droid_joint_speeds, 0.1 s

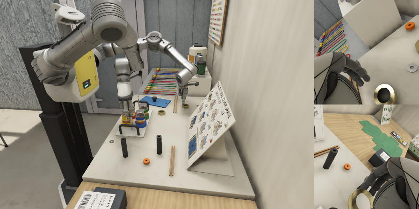R joints 116 42 -111 127 -83 88 -6, 403 -160 169, 0 0 -100, 24 -97 0, 43, tips 13 19 134, 26 79 135, 6 79 135, -11 46 60. L joints 96 36 -114 67 -89 87 -43, 680 221 61, -1 0 -100, 0 -100 0, 69, tips 12 -8 134, 26 -93 135, 7 -94 135, -11 -43 71. Torso joints 701. Base. Camera 650 -870 583, -13 88 -46, 99 13 -2

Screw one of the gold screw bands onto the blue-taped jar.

[0.18, 0.07, 0.19, 0.46, -0.78, -0.22, -1.00, 0.72, 0.000, 0.000, 0.000, 0.000, 0.000, 0.000, 0.000, 0.000, 0.000, 0.000, 0.000, 0.000, -0.11, -0.05, -0.01, -0.21, -0.04, -0.08, -0.12, 0.33, 0.000, 0.000, 0.000, 0.000, 0.000, 0.000, 0.000, 0.000, 0.000, 0.000, 0.000, 0.000, 0.002, 0.000, 0.000, 0.00]
